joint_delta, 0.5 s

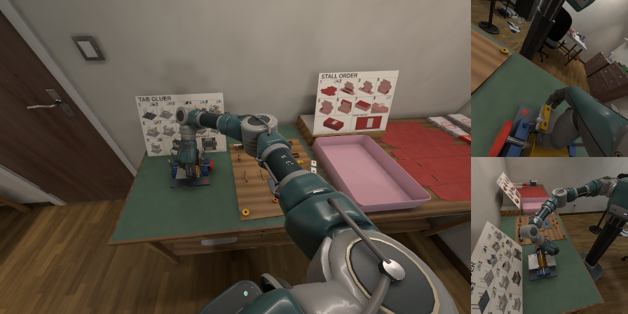R joints 80 21 -93 47 120 -99 -121, 576 -105 85, -1 0 -100, -84 55 1, 60, tips 15 10 125, 24 84 126, 6 84 126, -10 39 63, -21 39 56. Torso joints 699. Base. Head -30 47. Camera 124 -43 620, 59 -34 -73, -50 -86 0

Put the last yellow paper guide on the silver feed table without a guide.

R546572520548534494590501t500501500i500500500m500500500r500501502l501500503
